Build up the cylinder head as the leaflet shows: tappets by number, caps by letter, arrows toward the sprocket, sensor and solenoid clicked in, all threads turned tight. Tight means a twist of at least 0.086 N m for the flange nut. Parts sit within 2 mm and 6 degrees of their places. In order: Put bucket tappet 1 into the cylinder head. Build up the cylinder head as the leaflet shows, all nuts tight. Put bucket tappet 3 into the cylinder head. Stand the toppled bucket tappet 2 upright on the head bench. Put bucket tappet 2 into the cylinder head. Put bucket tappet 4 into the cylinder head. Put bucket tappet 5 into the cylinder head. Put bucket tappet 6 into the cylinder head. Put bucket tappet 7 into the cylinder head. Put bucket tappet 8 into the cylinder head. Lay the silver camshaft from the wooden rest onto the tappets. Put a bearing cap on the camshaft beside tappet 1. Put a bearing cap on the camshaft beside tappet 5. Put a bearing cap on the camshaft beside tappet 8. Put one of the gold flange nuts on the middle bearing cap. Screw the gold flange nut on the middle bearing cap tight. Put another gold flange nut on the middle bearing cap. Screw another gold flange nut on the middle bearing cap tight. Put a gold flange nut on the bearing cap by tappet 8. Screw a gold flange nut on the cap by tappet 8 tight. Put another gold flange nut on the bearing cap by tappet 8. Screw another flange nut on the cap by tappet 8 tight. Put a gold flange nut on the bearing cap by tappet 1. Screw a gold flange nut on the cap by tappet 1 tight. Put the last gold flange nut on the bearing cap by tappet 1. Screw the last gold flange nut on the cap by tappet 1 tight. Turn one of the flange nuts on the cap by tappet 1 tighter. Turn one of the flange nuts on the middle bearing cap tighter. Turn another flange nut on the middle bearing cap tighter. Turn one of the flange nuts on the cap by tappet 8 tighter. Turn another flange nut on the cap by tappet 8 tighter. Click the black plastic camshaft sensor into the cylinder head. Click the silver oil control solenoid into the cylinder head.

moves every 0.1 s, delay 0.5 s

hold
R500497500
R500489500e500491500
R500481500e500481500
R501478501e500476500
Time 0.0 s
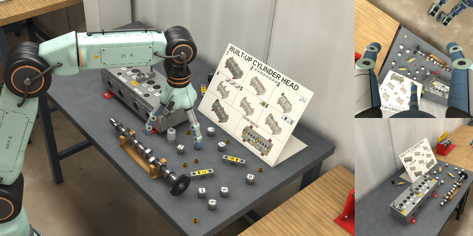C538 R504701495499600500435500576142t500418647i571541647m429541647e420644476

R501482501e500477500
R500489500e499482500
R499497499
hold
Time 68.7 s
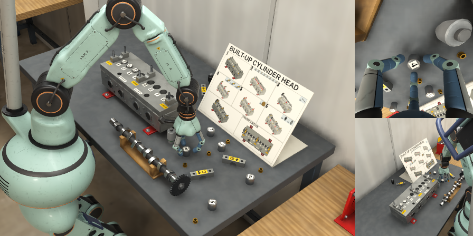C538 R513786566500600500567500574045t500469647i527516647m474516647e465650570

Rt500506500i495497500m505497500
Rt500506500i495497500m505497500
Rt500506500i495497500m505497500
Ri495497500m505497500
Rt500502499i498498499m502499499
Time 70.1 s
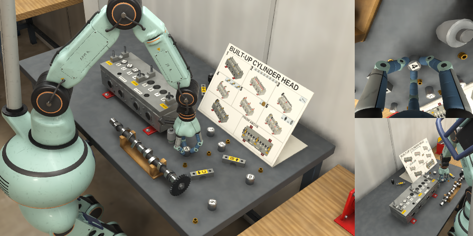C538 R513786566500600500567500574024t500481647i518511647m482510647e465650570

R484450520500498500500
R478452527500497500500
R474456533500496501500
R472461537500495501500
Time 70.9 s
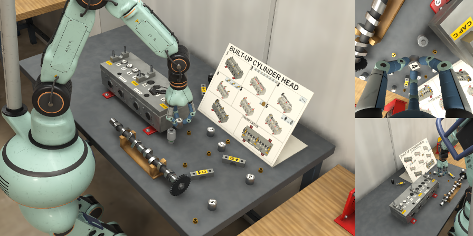C538 R503755579501600500564500577024t500481647i518511647m482510647e438634573

R472480552500492501500
R474484554501492501500
R476490555501492501500
R477495556501492501500
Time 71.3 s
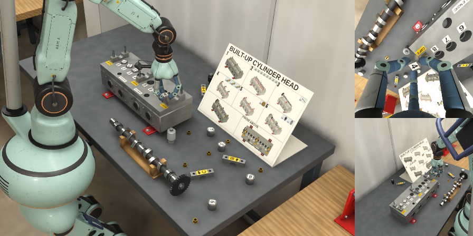C538 R488740600501600499555500584024t500481647i518511647m482510647e422629573

R479502557501493501500
R480510557502494501500
R484523549501496501500t500513494m517491491
R489532540501497501500
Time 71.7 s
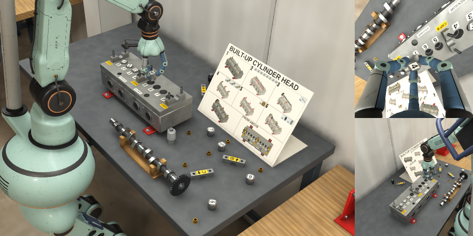C538 R478734620501600499546501589024t500481647i518511647m482510647e419628573

R494531524
R497524510
R498513503
R499505501
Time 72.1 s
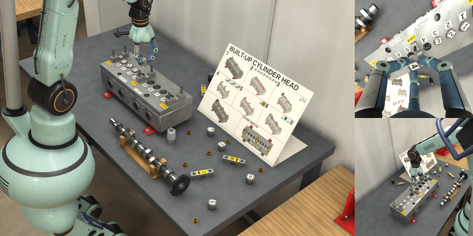C538 R470738643501600499538501592024t500481647i518511647m482510647e425631583

hold
hold
R500508499
R500516499
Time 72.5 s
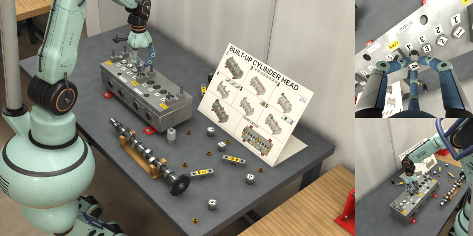C538 R468749650500600500537500593024t500481647i518511647m482510647e429635591

R501517500
R501512500
R500506500
hold
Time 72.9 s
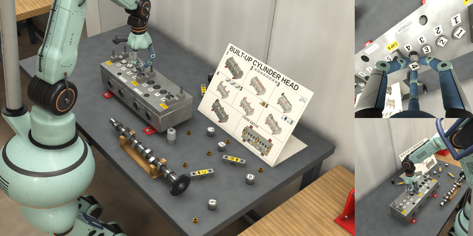C538 R468751649500600500537500593024t500481647i518511647m482510647e429635591

hold
R500500500
Rt500510496i487492494m513494494
Rt500503499i495497498m505498498
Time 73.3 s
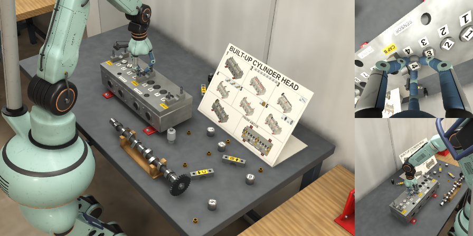C538 R468755649500600500537500593024t500481647i518511647m483510646e431637594

Rt500499500i501500500m499500500
Rt500497500i503502500m497501500
Rt500495500i504502500m496502500
Rt500494499i504502499m496503499
Rt500496500i502501500m495503500
hold
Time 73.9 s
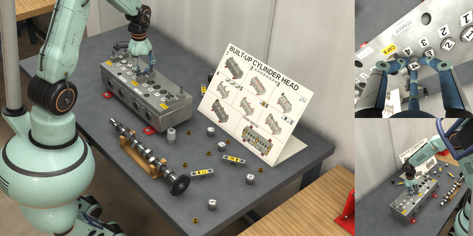C538 R468756649500600500537500593027t500479647i519511647m481511647e431637594

R500498500m496502501
R500488500
R502475498t500495500i504502500m493503501
R513465491m497501500
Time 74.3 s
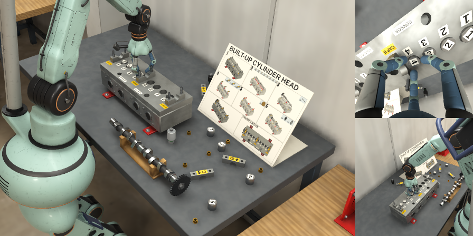C538 R468756649500600500537500593036t500474647i523513647m479513646e431637594

R527463482
R540473473
R549485466
R551495463
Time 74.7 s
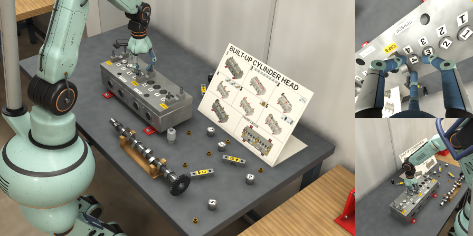C538 R468750649500600500537500593040t500473647i523513647m475515647e429635591

R551501461
R549506459
R547509458
R546513457
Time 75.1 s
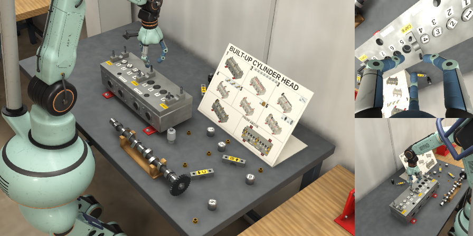C538 R484738638499600501537500593046t500469647i527515647m473516647e430633585

R545516456
R542518456
R540521455
R539525454
